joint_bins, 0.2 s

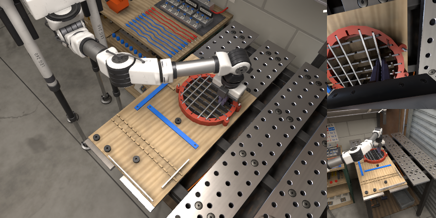R joints 0 103 -93 61 -77 94 -41, 794 331 50, 0 -1 -100, 98 21 0, 3. Torso joints 639. Base. Camera 1077 -176 859, -41 32 -85, 60 80 1

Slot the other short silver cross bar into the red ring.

128 128 128 129 128 127 129 0 128 128 128 128
